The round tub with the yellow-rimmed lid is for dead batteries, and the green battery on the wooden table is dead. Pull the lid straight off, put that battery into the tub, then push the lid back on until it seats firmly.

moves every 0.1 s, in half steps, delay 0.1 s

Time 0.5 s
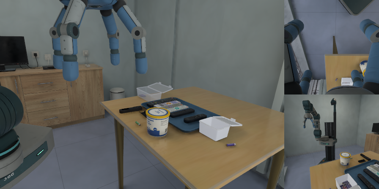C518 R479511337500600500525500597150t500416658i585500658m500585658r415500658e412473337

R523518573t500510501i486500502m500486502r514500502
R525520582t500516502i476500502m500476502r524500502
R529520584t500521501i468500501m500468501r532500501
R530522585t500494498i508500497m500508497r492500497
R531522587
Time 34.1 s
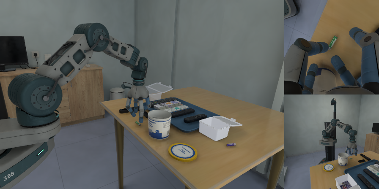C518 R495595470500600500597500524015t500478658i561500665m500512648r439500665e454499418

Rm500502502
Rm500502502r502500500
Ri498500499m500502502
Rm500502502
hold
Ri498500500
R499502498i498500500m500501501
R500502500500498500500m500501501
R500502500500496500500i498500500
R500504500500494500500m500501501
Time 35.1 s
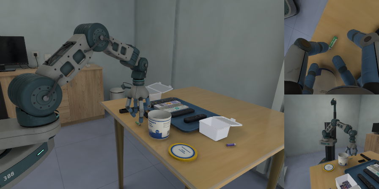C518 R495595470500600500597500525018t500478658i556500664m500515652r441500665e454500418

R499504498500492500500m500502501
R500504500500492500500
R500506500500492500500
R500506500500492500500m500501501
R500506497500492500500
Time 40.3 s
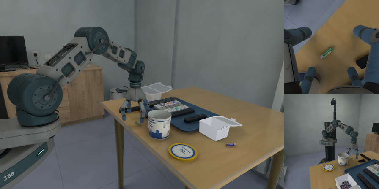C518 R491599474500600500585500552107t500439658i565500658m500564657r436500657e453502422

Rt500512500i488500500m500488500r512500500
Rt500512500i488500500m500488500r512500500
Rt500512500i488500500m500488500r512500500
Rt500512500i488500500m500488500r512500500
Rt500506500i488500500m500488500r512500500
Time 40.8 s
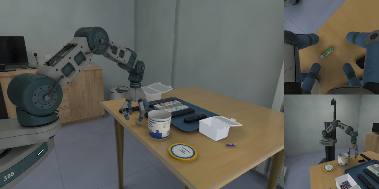C518 R491599474500600500585500552076t500455658i551500658m500549658r451500658e453502422

Rt500506500i489500500m500494500r505500500
Rt500503500i494500500m500495500r505500500
Rt500502500i498500500r502500500
Rt500505498i494500498m500492498r508500498
Rt500501500i498500500m500498500r502500500
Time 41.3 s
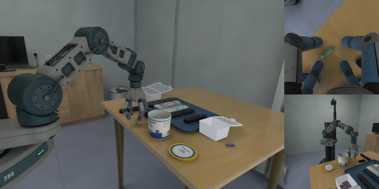C518 R491599474500600500585500552059t500462658i540500658m500540658r461500657e453502422

Rt500499500m500499500
Rt500498501
hold
R500500500
hold
R502500499
R500500497
R502502496
R502502496
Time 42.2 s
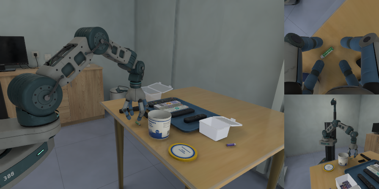C518 R491599474500600500585500552056t500463658i538500658m500537657r463500657e453502422

R502502496
R502502496
R502504496
R502504496
R502502496
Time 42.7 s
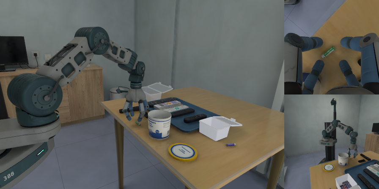C518 R492600473500600500585500552056t500463658i538500658m500537657r463500657e454502421

hold
R503502498
R504502495
R504502495
R504502495
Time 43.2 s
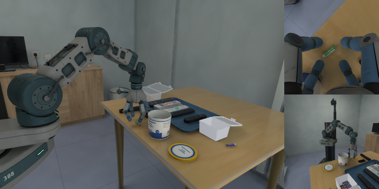C518 R493601472500600500585500552056t500463658i538500658m500538657r463500657e454502421

hold
R504502495
R504502495
R504502495
R502502496
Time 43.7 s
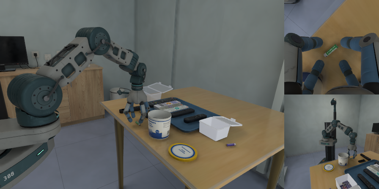C518 R493601471500600500585500552056t500463658i538500658m500538657r463500657e455503420

R502502496
R503502498
R505502496
hold
R502502496
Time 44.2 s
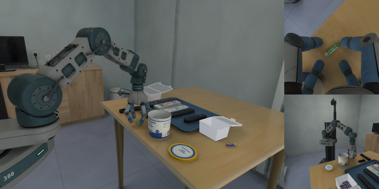C518 R494602470500600500585500552056t500463658i538500658m500538657r463500657e455503420

R502502496
hold
R500500497
hold
R500500500
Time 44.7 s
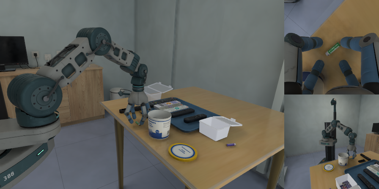C518 R495602469500600500585500552056t500463658i538500658m500538657r463500657e456503420

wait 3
Rt500503499i496500499m500497499r503500499
R500502500t500506498i491500497m500492498r508500498
R500504500t500502499i497500499m500497499r503500499
R501506502t500504499i494500498m500494498r506500498
R501508502t500498501i503500501m500503501r497500501
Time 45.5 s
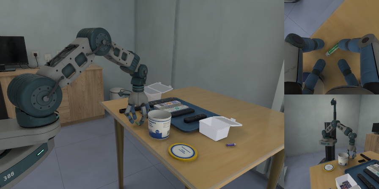C518 R495603470500600500585500552048t500466656i532500656m500533656r467500656e456503420

R501510502
R501512502i504500502
R501512502m500502501
R500510500
R500508500
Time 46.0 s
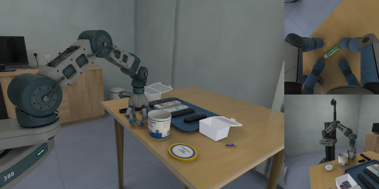C518 R495606470500600500585500552052t500465657i535500658m500536657r465500657e456505421

hold
R500504500
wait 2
Rt500511500i488500500m500489500r511500500
R500502497
Rt500511500i488500500m500488500r511500500
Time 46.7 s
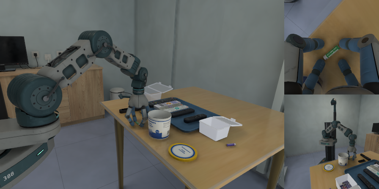C518 R495606470500600500585500552038t500472657i530500658m500529657r470500658e456505421

Rt500512500i499500499m500488500r499500500
Rt500501500i495500498m500499500r503500499
Rt500501499i490500496m500497498r508500497
Rt500501497i485500494m500495495r513500495
Rt500504497i484500494m500492495r515500494
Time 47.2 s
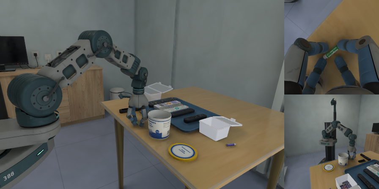C518 R495606470500600500585500552024t500479657i529500658m500522657r471500658e457505421

Ri484500494
hold
Rm500499500
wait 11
R499502498
R499500498
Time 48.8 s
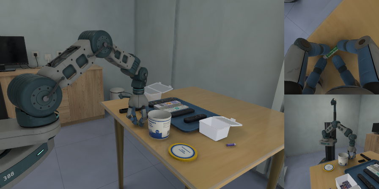C518 R495606470500600500585500552014t500482654i529500658m500515653r472500658e456505421

R500496500
R500492500
R500490500
R499492498
R499494498
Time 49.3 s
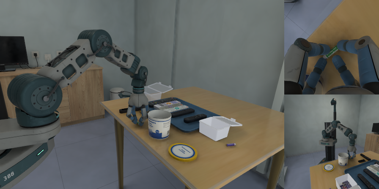C518 R495605470500600500585500552014t500482654i529500658m500515653r472500658e456505421

R500494500
hold
hold
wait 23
R500496500
R499492498
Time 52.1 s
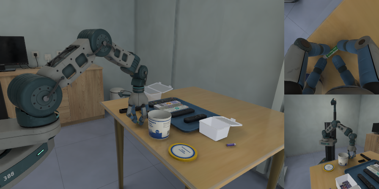C518 R495604470500600500585500552014t500482654i529500658m500515653r472500658e456504420

R499488498
R500490500
R500494500
hold
hold
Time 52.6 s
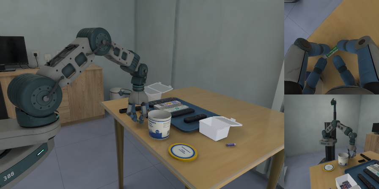C518 R495602470500600500585500552014t500482654i529500658m500515653r472500658e456503420

hold
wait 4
R500496500
R500490500
R500480500
R499470498
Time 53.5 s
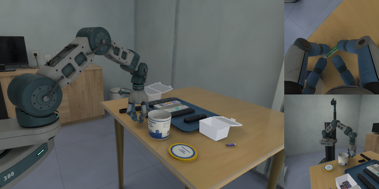C518 R495601470500600500585500552014t500482654i529500658m500515653r472500658e455503420

R500460500
R500452500
R500448500
R499446498
R499446498
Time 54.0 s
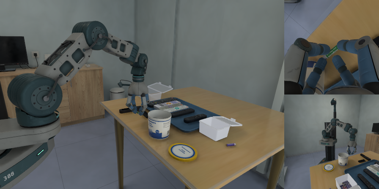C518 R495589470500600500585500552013t500482654i529500658m500515653r472500658e453498417

R500446500
R503448498
R508452494
R519460483
R528472474
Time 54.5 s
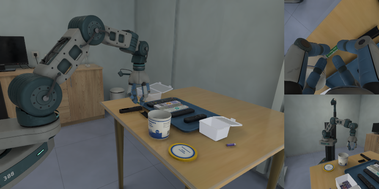C518 R496575469500600500585500552013t500482654i529500658m500515653r472500658e451494415

R535484466
R536490462
R537496459
R538498461
R538500461
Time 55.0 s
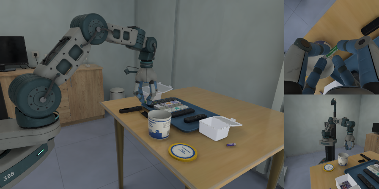C518 R506572458500600500585500552013t500482654i529500658m500515653r472500658e456494408

R538500461
R538502464
R539502465
R539504462
R535508463
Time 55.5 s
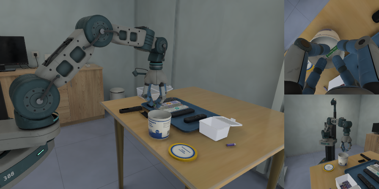C518 R516572449500600500585500552013t500482654i529500658m500515653r472500658e460495405

R525522476
R515536486
R506538495
R502532499
R500522500
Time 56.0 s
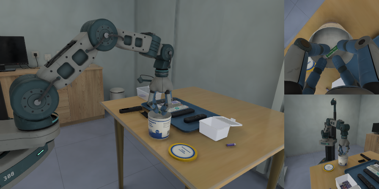C518 R520579445499600500585501552013t500482654i529500658m500515653r472500658e464498403

R500514500
R500506500
R500502500
hold
hold
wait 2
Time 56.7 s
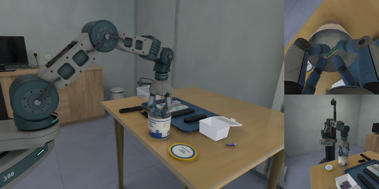C518 R520582445500600500585500552013t500482654i529500658m500515653r472500658e465499403

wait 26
R500502500
hold
R499506498
R499508498
R500510497
R500508497
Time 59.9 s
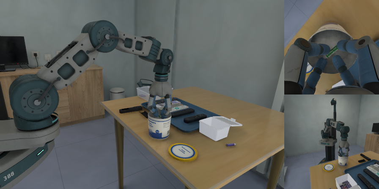C518 R520584445500600500585500552013t500482654i529500658m500515653r472500658e465499403

R499506498
R500504500
hold
hold
hold
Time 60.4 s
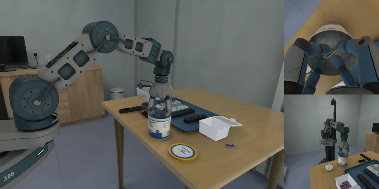C518 R520585444500600500585500552013t500482654i529500658m500515653r472500658e465499403

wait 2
Rt500498500i488500495m500502500r511500495
Rt500492502i495500498m500510503r504500498
Rt500487503i502500499m500516504r498500499
Rt500487503i504500500m500516504r496500500
Ri504500500
Ri503500500r497500500
Ri501500500r499500500
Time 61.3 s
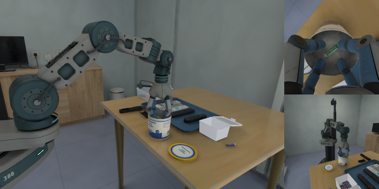C518 R520585444500600500585500552043t500469657i532500658m500531657r468500657e465499403

hold
hold
hold
R500494500
R499488498
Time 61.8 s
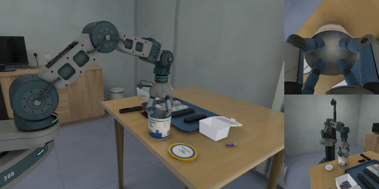C518 R520585444500600500585500552046t500467657i533500658m500532657r467500657e465499403

R502476499
R502468499
R500466500
R500466500
R500474500
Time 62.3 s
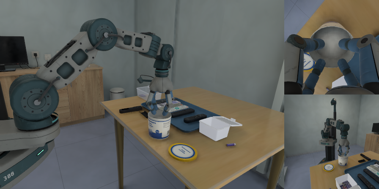C518 R521577444500600500585500552046t500467657i533500658m500533657r467500657e464497402

R500486500
R500494500
hold
R500500500
hold
Rt500494500i506500500m500506500r494500500
R502500496500498500500t500482500i518500500m500518500r483500500
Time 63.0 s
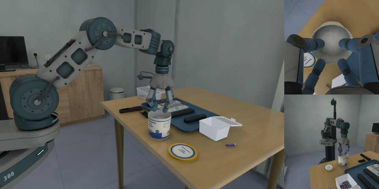C518 R521575444500600500585500552046t500467657i533500658m500533657r467500657e464497402

R504498492500494500500t500473500i529500500m500529500r471500500
R509498483500488500500t500467500i534500500m500534500r466500500
R513498475500484500500
R519498465500478500500
R521498459500472500500
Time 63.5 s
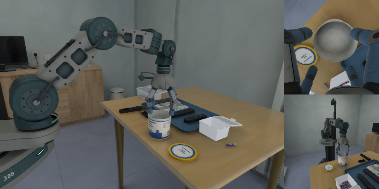C518 R522574441500600500581500559114t500433658i566500658m500566658r434500658e464497400

R523498457500470500500
R524498456500472500500
R524498456500472500500
R524498456500470500500
R526498458500470500500
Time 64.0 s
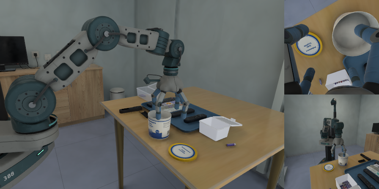C518 R529574430500600500563500578124t500429658i571500658m500571657r428500658e467497394

R526498458500470500500
R526500458499470498500
R526504458499470498500
R522508460500472500500
R524510459500474500500
